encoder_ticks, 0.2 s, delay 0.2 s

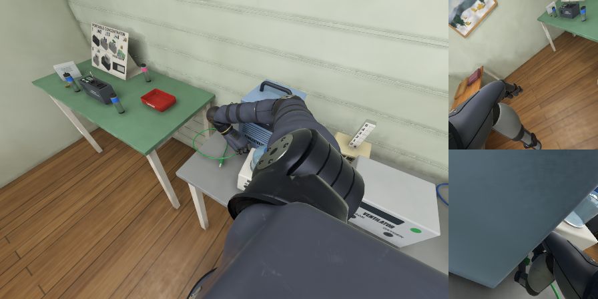R joints 30 66 -55 71 74 -106 -165, 304 -571 28, -11 -20 -97, -98 18 7, 3, tips 19 33 106, 18 58 108, 6 45 63, -10 43 56, -22 42 51. L joints 72 52 -36 134 70 -114 62, 430 219 413, 0 0 -100, -100 0 0, 96, tips 15 12 123, 21 -106 124, 4 -106 125, -13 -107 122, -28 -104 102. Torso joints 772. Base. Head -58 50. Camera 91 -65 679, 34 -55 -77, -85 -53 0
2394,2801,1424,2852,2886,841,170,3,19,33,106,18,58,108,6,45,63,-10,43,56,-22,42,51,2865,2638,1636,3569,2844,751,2754,96,15,12,123,21,-106,124,4,-106,125,-13,-107,122,-28,-104,102,772,0,0,2048,1389,2616

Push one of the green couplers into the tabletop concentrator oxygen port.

2390,2795,1428,2887,2895,836,206,0,19,39,104,20,50,104,6,45,62,-11,43,56,-21,42,51,2864,2638,1636,3569,2844,751,2754,96,15,12,123,21,-106,124,4,-106,125,-13,-107,122,-28,-104,102,772,0,0,2048,1391,2616
